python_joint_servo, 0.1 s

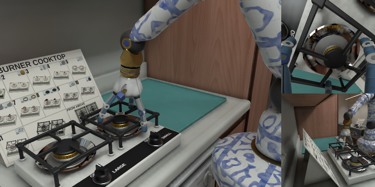R joints -42 23 -24 109 12 42 13, 491 173 95, 14 3 -99, 99 -2 14, 142, tips 0 -82 147, 71 41 147, -71 42 147. Torso joints 581. Base. Camera -45 715 472, 61 -71 -36, -76 -65 -2
arm.servo_j([-0.733, 0.409, -0.413, 1.896, 0.213, 0.736, 0.232])
arm.gripper.move(0.142)
arm.move_thumb(0.000, -0.082, 0.147)
arm.move_index(0.071, 0.041, 0.147)
arm.move_middle(-0.071, 0.042, 0.147)
torso.move(0.581)
base.move(0.000, 0.000, 0.000)

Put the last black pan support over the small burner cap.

arm.servo_j([-0.742, 0.389, -0.420, 1.892, 0.200, 0.759, 0.243])
arm.move_middle(-0.071, 0.041, 0.147)
